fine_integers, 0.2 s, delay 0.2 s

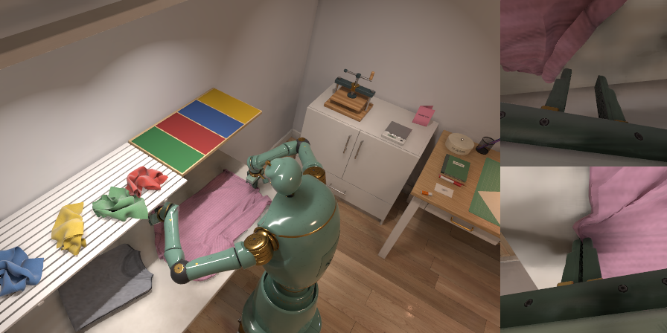R 433 -255 806, 0 -14 -99, 1 99 -14, 2. L 662 289 863, 59 -1 -81, 29 94 20, 33. Base. Camera -226 936 2302, 36 -61 -70, -82 -57 8
43272,-25514,80584,141,31304,-2197,177,66221,28851,86272,4489,24772,1363,3286,0,0,0

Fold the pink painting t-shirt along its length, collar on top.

41731,-28650,80396,143,31348,-2239,124,66233,28864,86256,4486,24776,1369,3286,23,2,1
